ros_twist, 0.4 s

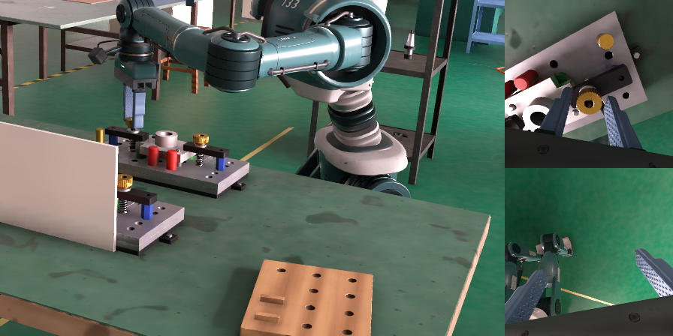R 269 -419 266, 0 0 -100, 0 -100 0, 110. L 444 137 98, 0 0 -100, 27 -96 0, 40. Base. Camera 571 1677 539, -23 -92 -33, -97 21 8

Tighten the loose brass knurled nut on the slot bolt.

right_twist: {linear: {x: 0.000, y: 0.000, z: 0.000}, angular: {x: 0.00, y: 0.00, z: 0.00}}
right_gripper: {position: 0.110}
left_twist: {linear: {x: 0.000, y: 0.000, z: 0.000}, angular: {x: 0.00, y: 0.00, z: 1.08}}
left_gripper: {position: 0.047}
cmd_vel: {linear: {x: 0.000, y: 0.000}, angular: {z: 0.000}}
